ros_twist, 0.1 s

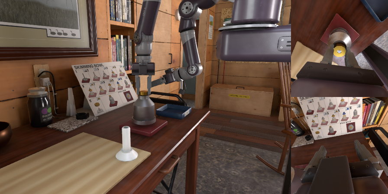R 513 -191 926, 93 -1 -37, -1 -100 0, 94. L 453 38 928, 0 0 -100, -88 -47 0, 36. Base. Camera 12 752 1103, 50 -83 -23, -86 -52 -1

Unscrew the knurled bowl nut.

right_twist: {linear: {x: 0.000, y: 0.000, z: 0.000}, angular: {x: 0.00, y: 0.00, z: 0.00}}
right_gripper: {position: 0.094}
left_twist: {linear: {x: 0.001, y: 0.000, z: 0.000}, angular: {x: 0.04, y: 0.05, z: 0.06}}
left_gripper: {position: 0.056}
cmd_vel: {linear: {x: 0.000, y: 0.000}, angular: {z: 0.00}}
